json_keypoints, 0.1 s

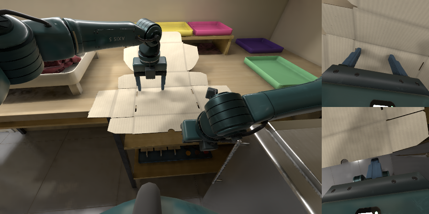R 361 -128 -15, 42 1 -91, 0 -100 0, 0. L 587 -1 26, 17 0 -99, 0 -100 0, 80. Base. Head -4 42. Camera 113 -6 343, 74 -5 -67, -7 -100 0
{"right": {"points": [310.8, -128.4, 93.4, 361.2, -117.7, -15.4, 361.3, -137.7, -15.5]}, "left": {"points": [566.7, -1.0, 143.8, 587.5, -50.9, 25.5, 587.1, 49.1, 25.6]}, "base": [0.0, 0.0, 0.000], "head": [-0.071, 0.732]}

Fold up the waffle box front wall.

{"right": {"points": [317.9, -127.8, 91.5, 368.4, -117.0, -17.3, 368.5, -137.4, -17.4]}, "left": {"points": [566.7, -1.0, 143.8, 587.5, -55.9, 25.6, 587.1, 54.1, 25.6]}, "base": [0.1, 0.0, 0.000]}
